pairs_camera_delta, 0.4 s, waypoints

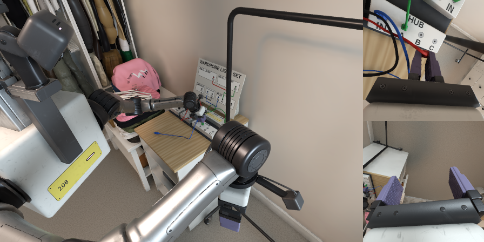R 120 179 461, 12 77 63, -40 62 -68, 94. L 125 -11 1263, 45 59 67, 75 16 -64, 12. Base. Camera 937, -12 -77 -63

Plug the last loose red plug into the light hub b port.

R: position x=+0 y=+0 z=+0 | L: position x=+12 y=-4 z=+8 rotation rx=+14.8 ry=+7.7 rz=+2.6 grip=-12 | base forward=+0 left=+0 turn_left=+0.0
